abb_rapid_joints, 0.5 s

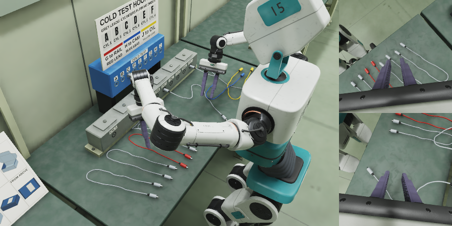R joints 83 55 -83 115 105 -75 -44, 386 -130 113, -10 42 -90, 98 20 -1, 37. L joints 128 53 -124 102 -65 105 11, 370 347 201, -32 19 -93, 50 86 0, 27. Torso joints 308. Base. Camera -123 986 1103, 40 -61 -68, -83 -56 1
T_ROB_R: MoveAbsJ [82.8,55.5,-82.6,114.9,105.2,-74.7,-44.4], vmax, fine, tool0;
T_ROB_R: g_MoveTo 37.0;
T_ROB_L: MoveAbsJ [128.0,53.0,-124.2,101.7,-65.2,105.2,10.8], vmax, fine, tool0;
T_ROB_L: g_MoveTo 27.3;
Set_torso [307.9];
Set_base [0.0,0.0,0.0];

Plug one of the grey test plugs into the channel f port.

T_ROB_R: MoveAbsJ [80.6,54.4,-82.5,113.3,109.3,-81.0,-65.2], vmax, fine, tool0;
T_ROB_R: g_MoveTo 31.0;
T_ROB_L: MoveAbsJ [128.4,52.9,-124.1,101.5,-64.9,105.6,10.7], vmax, fine, tool0;
Set_torso [304.5];
Set_base [-0.1,0.0,0.0];
